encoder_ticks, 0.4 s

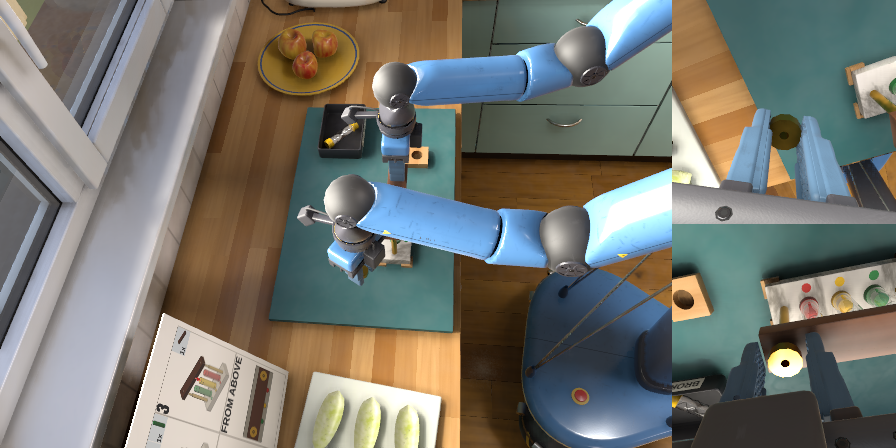R joints -23 41 59 0 -100 -165, 616 17 140, 0 0 -100, -14 99 0, 35. L joints 5 35 71 0 -106 153, 631 261 149, 0 0 -100, -38 -92 0, 23. Torso joints 843. Camera 457 696 1066, 23 -48 -85, -96 -26 -11
1781,2513,2718,2047,913,174,35,2101,2445,2858,2047,840,3786,23,843

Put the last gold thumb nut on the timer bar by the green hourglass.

1781,2512,2720,2047,912,174,0,2101,2445,2858,2047,840,3786,0,843
